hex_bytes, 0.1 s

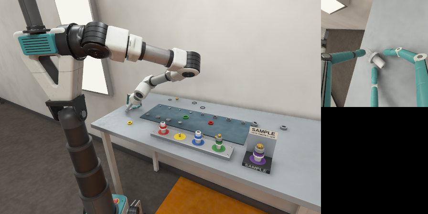R -267 537 1187, -46 62 64, 36 78 -50, 46, tips 0 -30 199, 25 15 199, -25 15 199. Base. Camera 561, -3 42 91, 100 8 0

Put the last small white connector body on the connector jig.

800800800800800800BD28008008007F17F980080F7F97FF800800800
